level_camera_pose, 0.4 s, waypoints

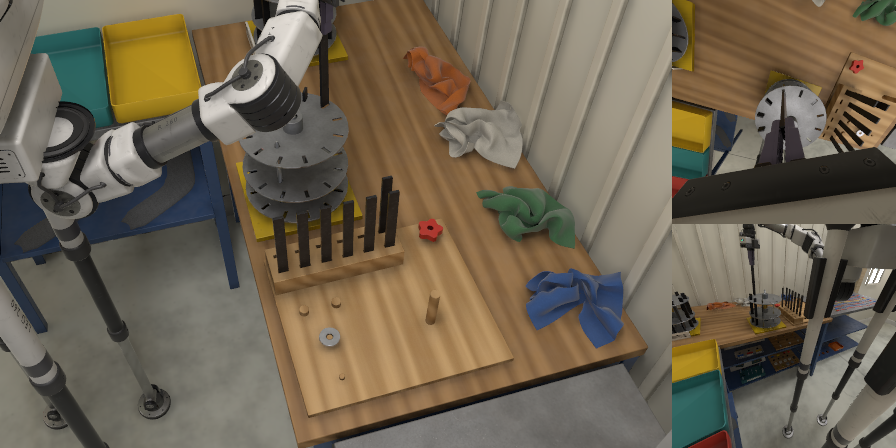R -27 774 1137, 0 100 0, 73 0 -69, 5. Base. Camera 1987, 0 77 64, 100 0 0
R493693534500600500573500431005 B500500500

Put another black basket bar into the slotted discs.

R493726534500600500573500431000
